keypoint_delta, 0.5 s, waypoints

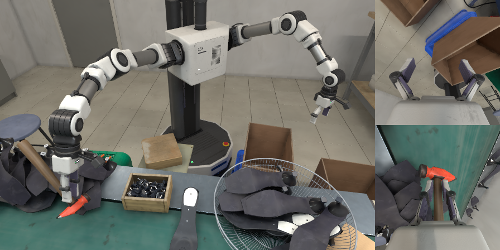R -357 576 438, -11 93 -35, -15 -36 -92, 20. L 627 688 948, 0 100 0, -81 0 -58, 96. Camera 716, -1 60 80, 100 2 0

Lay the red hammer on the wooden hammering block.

R515469520496493482502508519 L500500500500500500500500500
